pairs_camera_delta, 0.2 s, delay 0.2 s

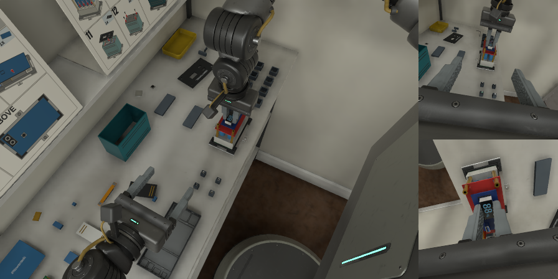R 57 -61 772, 2 43 90, -89 -40 21, 17. L -82 89 583, 46 -63 62, 88 42 -23, 82. Base. Camera 1585, 2 -51 -86

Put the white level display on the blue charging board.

R: position x=+2 y=+0 z=-1 grip=-8 | L: position x=+0 y=+0 z=+0 | base forward=+0 left=+0 turn_left=+0.0
